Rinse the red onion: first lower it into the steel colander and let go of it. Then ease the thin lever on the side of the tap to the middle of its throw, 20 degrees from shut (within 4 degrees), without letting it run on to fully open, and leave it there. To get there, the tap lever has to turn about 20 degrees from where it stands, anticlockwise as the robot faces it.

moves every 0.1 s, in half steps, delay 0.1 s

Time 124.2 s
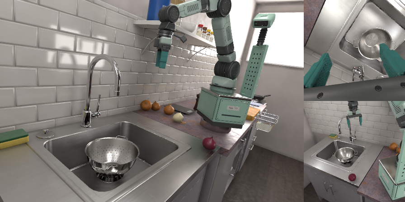C513 R510508466500600500513500401094e575421507

hold
R508506497
R522516493
R540530487
R558542483500502500500
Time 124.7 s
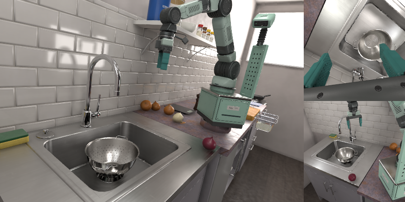C513 R513510466500600500513500401094e575420507

R575552478
R581558474500502500500
R585562472
R582560473500502500500
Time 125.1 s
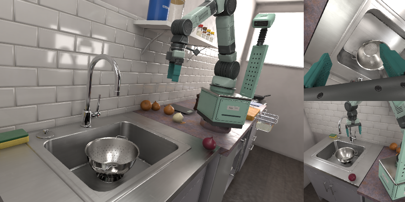C513 R528521461500600500512500401094e581418506

R582560473
R585562472500502500500
R586564473
R586566473500502500500
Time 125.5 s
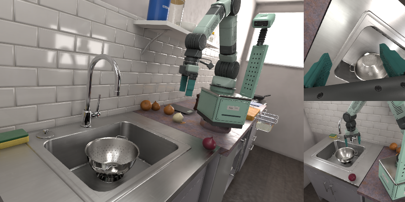C513 R546534456500600500510500401094e584419501

R586566473
R588566474498502499500
R583566475498502499500
R577566477500502500500
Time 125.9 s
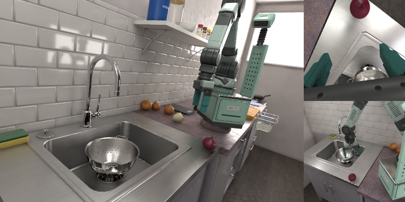C513 R564548451500600500509500400094e588422492

R570564478
R559558481
R547550484
R533540488
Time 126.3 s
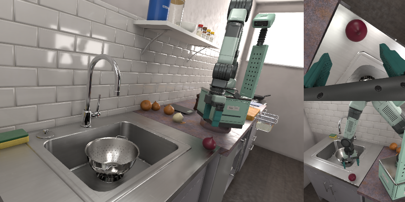C513 R578561446500600500509500400094e592428480

R520526492
R509512496
hold
hold
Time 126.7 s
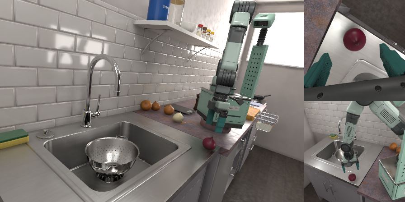C513 R581565445500600500509500400094e594432475

R500502500
R500518500
R499538497
R501560498
R503576499
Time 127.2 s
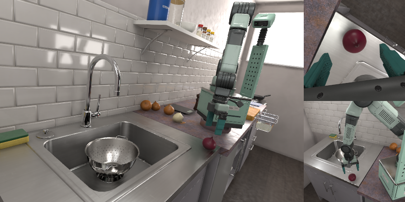C513 R581569445500600500509500400094e593435473

R502574501
R501562503
R499544502
R499532502
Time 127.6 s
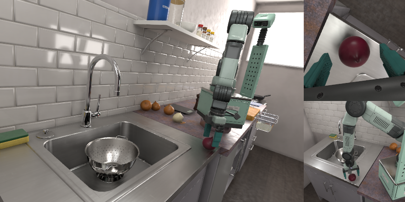C513 R582584445500600500509500400094e590446464

R500518500
hold
hold
R500498500500502500464
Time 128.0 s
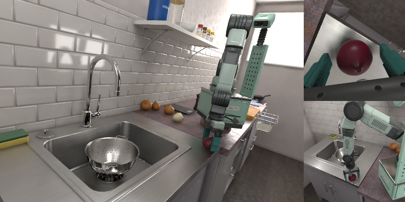C513 R582588445500600500509500400094e589450462

hold
R500500500
hold
hold
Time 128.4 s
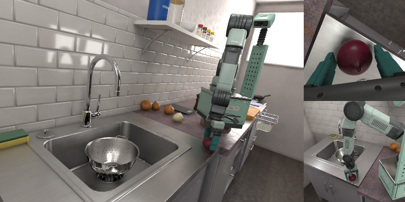C513 R582588445500600500508500400067e589450462

hold
hold
R500500500500500500495
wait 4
R497476501
R491450500
R465430498499500502500
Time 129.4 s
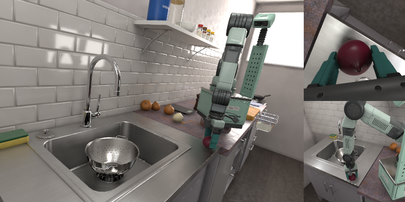C513 R581585445500600500508500400062e589449463

R439430495498500504500
R410456491495500504500
R391486488495500504500
R384504489497500505500
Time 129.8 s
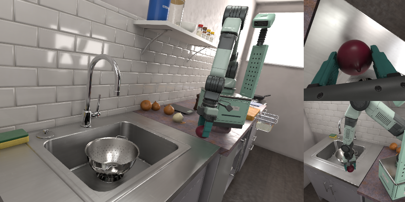C513 R567574443497600498508498400062e586439471

R387506488496500507500
R385504487494500508500
R382504488494500508500
R382504488494500508500
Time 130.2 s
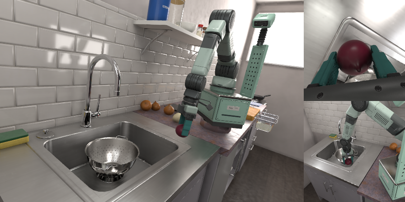C513 R543575440493600495508495400062e573445474

R389506487496500507500
R388504485496500507500
R389502483495500506500
R397506482495500506500
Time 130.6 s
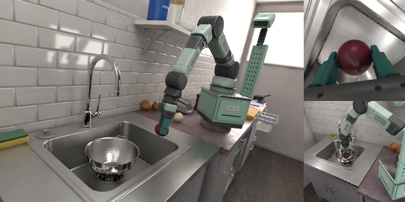C513 R519576437489599492508493401062e562452478

R405510487496500507500
R421508491496500507500
R437502496
R456500498496500503500
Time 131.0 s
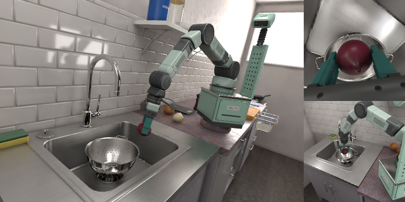C513 R501578435485598489509490401062e553462480

R473500500
R487498500499500502500
hold
hold
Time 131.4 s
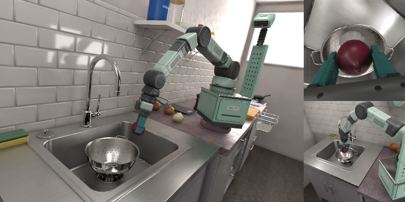C513 R496578435484598488509490401062e550465481

R488516501499500502500
R473536500498500504500
R458560498496500507500
R448576496494500508500
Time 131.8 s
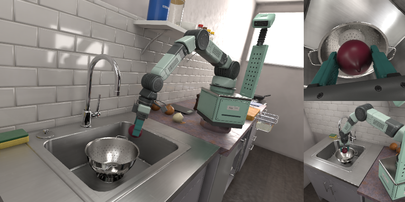C513 R492582434482598487509489401062e549469481

R443590493494500508500
R444590491494500508500
R456586489495500509500
R463584492495500509500
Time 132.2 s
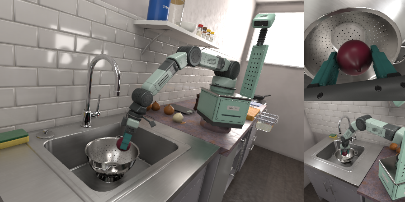C513 R481600433477596484509485402062e544489481

R478580495
R488574501497500505500
R496560500
R498548499
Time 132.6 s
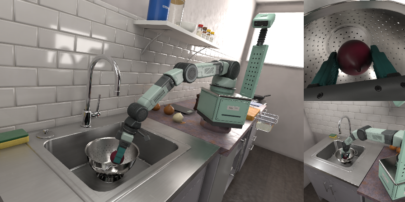C513 R477617432474595482510484402062e544510482

R500536500
R501528503
R499516502
hold
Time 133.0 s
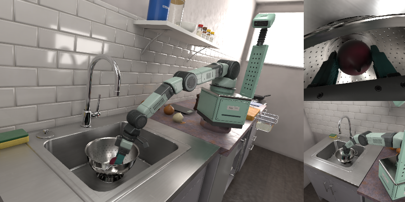C513 R477624432473595482510484402062e545521483

hold
hold
R500500500500500500515
R500500500500500500512
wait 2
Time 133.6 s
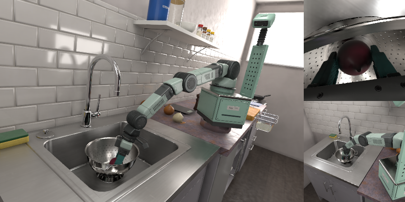C513 R477624432473595482510484402067e546522483

hold
hold
hold
hold
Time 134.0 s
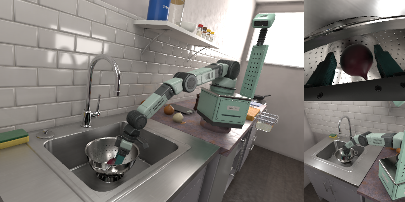C513 R477624432473595482510484402074e546522483

R501478503
R503450508
R505418512501502503500
R510404516501504503462
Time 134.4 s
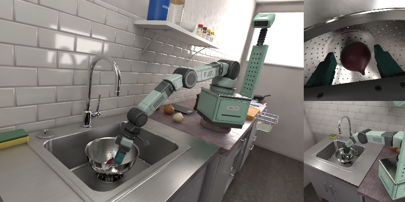C513 R477619433473594481510484402074e544514482

R502388517502506505500
R494386524503508508500
R486390531504512513500
R475396543507516517500
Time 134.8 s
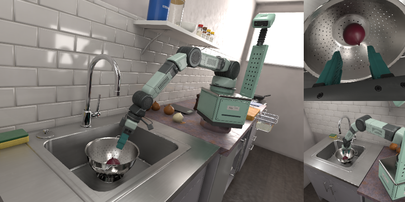C513 R477598437468593483507485401043e544487481

R464404551510518521500
R455408560509520525500
R450414571509522527500
R447424576509522527500
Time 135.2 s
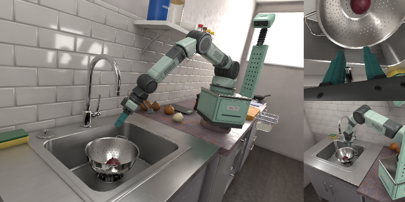C513 R470577447453588493497490401036e552470477

R444436577508522524500
R450450571507520522500
R459466557507516517500
R473478540505510512500
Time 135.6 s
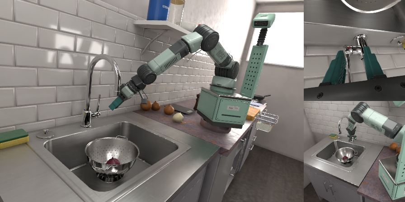C513 R459563463438578505483493402036e557466473

R485488524503506508500
hold
R500502500
hold
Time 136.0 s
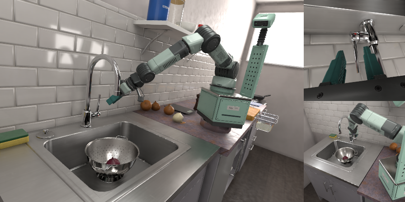C513 R455560468434574509479493403036e559467471

hold
hold
R481504506
R463508510
R445510514
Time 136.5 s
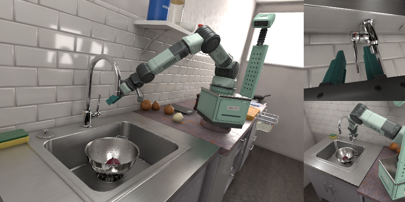C513 R454560468434574510479493403036e558468472

R438512511e449536541
R439510513e450538544
R448508513e461534536
R460504511
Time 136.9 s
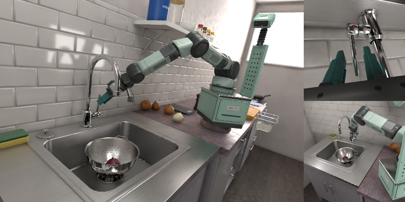C513 R442563471434574510478494403036e548475479

R474502507
R487500502
R495500502
hold
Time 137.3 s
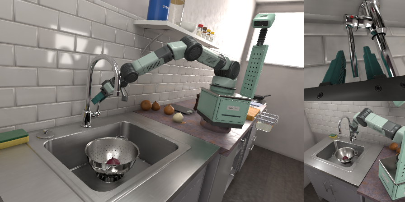C513 R436563472434574510478494403036e544480483

R500500500500500500475
hold
hold
hold
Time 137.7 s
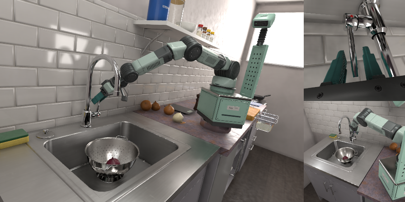C513 R436563472434574510479494403026e544480483

hold
hold
R501500498500500500494
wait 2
R504500497504500505500
R505500494509500509500
R509500491512500515500
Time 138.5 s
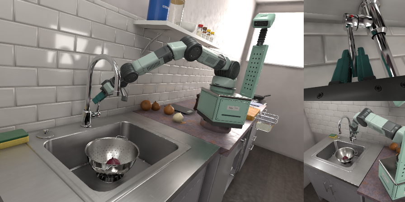C513 R436563472433574510478494403016e544480483

R512500490514500516500
R513502489517500520500
R513504489517500520500
R513504489517500520500
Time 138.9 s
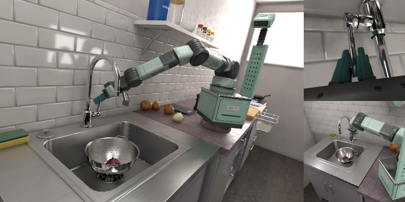C513 R437563471425564517479500402016e552485472

R510506489516500517500
R510506489514500516500
R509506491511498513500
R506506492507498508500
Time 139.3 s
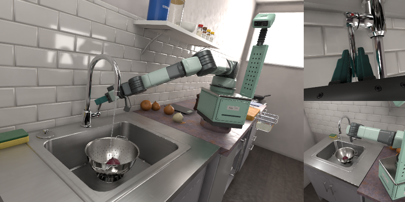C513 R439563470417551523478508403016e561496463

hold
hold
hold
R502506496500500500520
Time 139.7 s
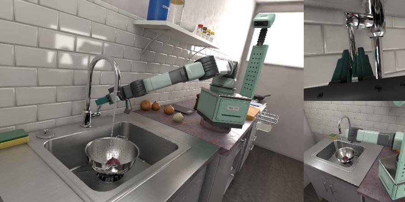C513 R440563469415547524478510403016e563500461

hold
hold
hold
hold
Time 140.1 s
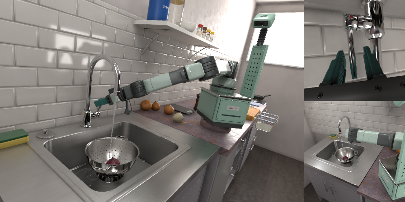C513 R440563469415548524478509403036e563501461

R512496499
R531490493
R552486487
R567486483
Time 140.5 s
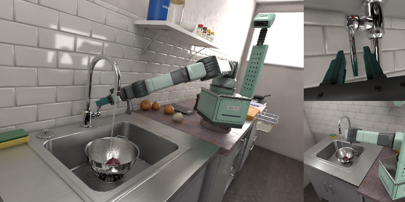C513 R443562468415548524478510403036e566499459

R571486481
R566488482
R552492487
R540494489
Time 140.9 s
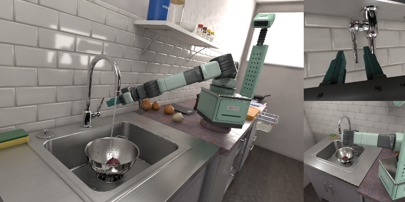C513 R457560465415547523478509403036e580495451

R526496493
hold
hold
hold
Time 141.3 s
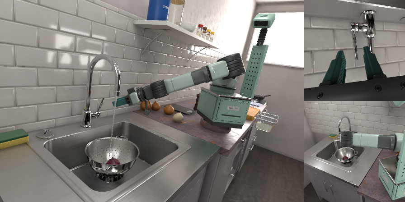C513 R463559463415547524478509403036e586494449

hold
hold
hold
hold
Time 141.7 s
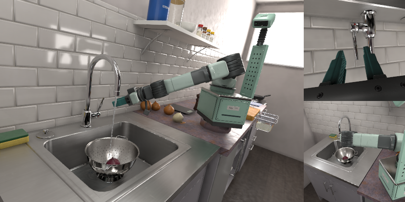C513 R463559463415547524478510403036e585494449

hold
hold
hold
hold
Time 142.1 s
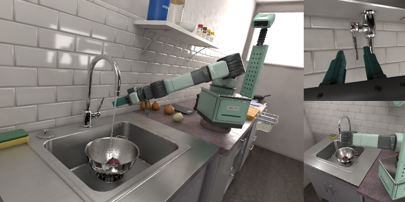C513 R463559463415548524478510403036e585494449

hold
hold
hold
hold
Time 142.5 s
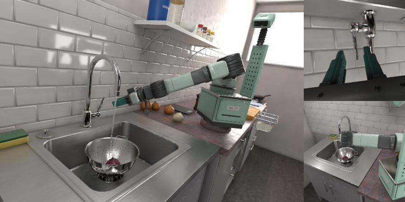C513 R463559463415547524478510403036e585494449

hold
hold
hold
hold
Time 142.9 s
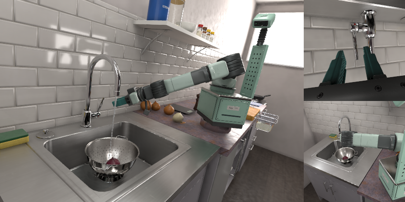C513 R463559463415547524478510403036e585494449

done
